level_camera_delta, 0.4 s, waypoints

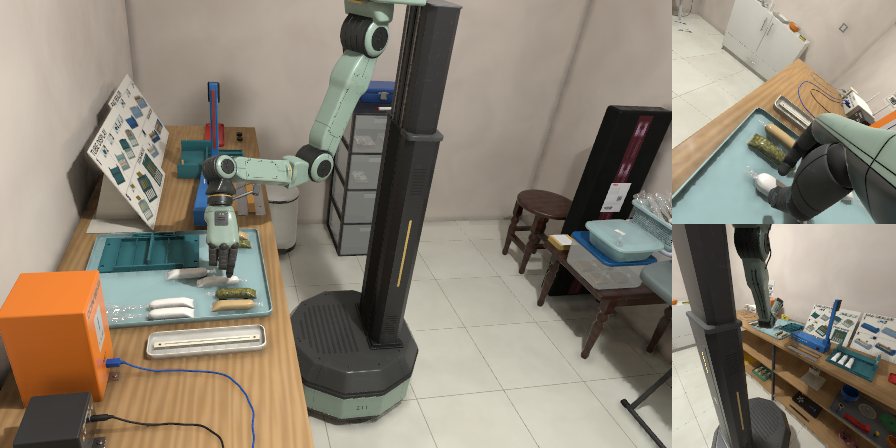R -214 780 1089, -1 100 -1, 21 0 -98, 9, tips 19 36 149, 21 76 150, 8 53 90, -13 48 80. Base. Camera 836, 5 50 87, 100 -9 0

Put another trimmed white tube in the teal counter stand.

R500500500500500500508t500495500i499506500m500500500r500500500
